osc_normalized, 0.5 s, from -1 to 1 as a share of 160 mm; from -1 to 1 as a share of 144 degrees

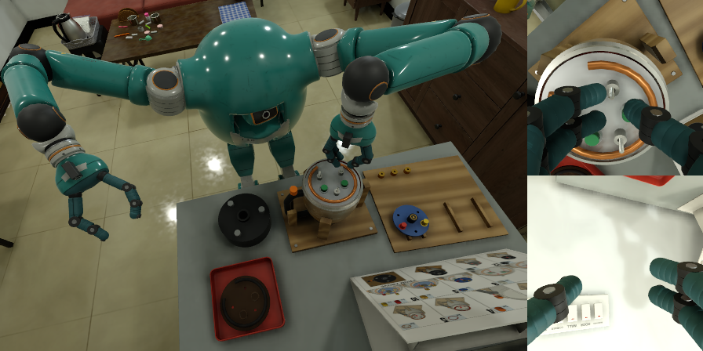R 478 -323 322, 75 39 -54, -46 89 0, 50, tips 0 -34 146, 12 33 147, -12 33 147. L 407 169 240, -1 1 -100, 65 76 0, 12, tips 0 15 145, 12 -15 147, -12 -14 147. Base. Camera 745 -34 784, -54 1 -84, 19 97 -11

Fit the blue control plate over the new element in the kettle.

[0.000, 0.000, 0.000, 0.000, 0.000, 0.000, 0.21, 0.000, 0.000, 0.000, 0.000, 0.000, 0.000, 0.000, 0.000, 0.000, 0.121, 0.185, 0.064, 0.000, 0.000, -0.072, 0.56, 0.000, 0.047, -0.003, 0.000, -0.042, 0.000, 0.000, -0.049, 0.000, 0.000, 0.000, 0.000]
